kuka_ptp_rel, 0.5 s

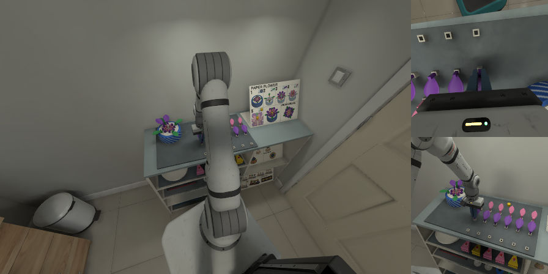R joints 21 35 112 0 36 -5, 511 -175 59, -5 1 -100, 28 96 0, 7. Torso joints 513. Camera -8 109 724, 58 -35 -73, -51 -86 0

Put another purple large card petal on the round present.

PTP_REL {A1 -6.07, A2 -5.62, A3 -7.50, A4 -0.72, A5 12.89, A6 -13.26}
GRIP(0.0)
